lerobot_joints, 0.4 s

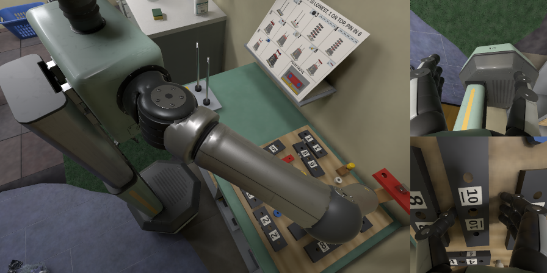R joints 78 75 -122 66 -48 14 7, 385 -675 849, 1 2 -100, 17 98 2, 75, tips 0 -47 145, 23 45 147, 0 46 147, -23 45 147. L joints -1 24 -106 22 0 11 -90, -22 362 471, -17 -12 -98, 96 -25 -13, 126, tips 0 76 145, 23 -74 147, 0 -74 147, -23 -74 147. Torso joints 859. Base. Camera -36 -481 1701, 34 38 -86, 77 -64 2
{"right_j1.pos": 78.2, "right_j2.pos": 74.6, "right_j3.pos": -121.8, "right_j4.pos": 65.6, "right_j5.pos": -48.2, "right_j6.pos": 13.8, "right_j7.pos": 7.2, "right_grip.pos": 59, "right_thumb_x.pos": 0.0, "right_thumb_y.pos": -47.0, "right_thumb_z.pos": 144.6, "right_index_x.pos": 23.0, "right_index_y.pos": 45.3, "right_index_z.pos": 146.6, "right_middle_x.pos": 0.0, "right_middle_y.pos": 45.5, "right_middle_z.pos": 146.6, "right_ring_x.pos": -23.0, "right_ring_y.pos": 45.2, "right_ring_z.pos": 146.5, "left_j1.pos": -1.1, "left_j2.pos": 24.0, "left_j3.pos": -106.2, "left_j4.pos": 21.6, "left_j5.pos": -0.1, "left_j6.pos": 11.3, "left_j7.pos": -89.7, "left_grip.pos": 100, "left_thumb_x.pos": 0.0, "left_thumb_y.pos": 75.7, "left_thumb_z.pos": 144.9, "left_index_x.pos": 23.0, "left_index_y.pos": -74.1, "left_index_z.pos": 146.5, "left_middle_x.pos": 0.0, "left_middle_y.pos": -74.1, "left_middle_z.pos": 146.5, "left_ring_x.pos": -23.0, "left_ring_y.pos": -74.1, "left_ring_z.pos": 146.5, "t1.pos": 858.9, "forward.pos": 0.0, "left.pos": 0.0, "turn_left.pos": 0.0}

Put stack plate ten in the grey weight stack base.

{"right_j1.pos": 76.8, "right_j2.pos": 74.6, "right_j3.pos": -120.2, "right_j4.pos": 65.2, "right_j5.pos": -48.2, "right_j6.pos": 13.9, "right_j7.pos": 6.7, "right_grip.pos": 46, "right_thumb_x.pos": 0.0, "right_thumb_y.pos": -41.2, "right_thumb_z.pos": 144.5, "right_index_x.pos": 23.0, "right_index_y.pos": 40.2, "right_index_z.pos": 146.5, "right_middle_x.pos": 0.0, "right_middle_y.pos": 40.6, "right_middle_z.pos": 146.6, "right_ring_x.pos": -23.0, "right_ring_y.pos": 40.2, "right_ring_z.pos": 146.5, "left_j1.pos": -0.9, "left_j2.pos": 24.4, "left_j3.pos": -106.2, "left_j4.pos": 22.5, "left_j5.pos": -0.2, "left_j6.pos": 10.7, "left_j7.pos": -89.8, "left_grip.pos": 100, "left_thumb_x.pos": 0.0, "left_thumb_y.pos": 75.8, "left_thumb_z.pos": 144.9, "left_index_x.pos": 23.0, "left_index_y.pos": -74.1, "left_index_z.pos": 146.5, "left_middle_x.pos": 0.0, "left_middle_y.pos": -74.1, "left_middle_z.pos": 146.5, "left_ring_x.pos": -23.0, "left_ring_y.pos": -74.1, "left_ring_z.pos": 146.5, "t1.pos": 858.3, "forward.pos": 0.0, "left.pos": 0.2, "turn_left.pos": 0.0}
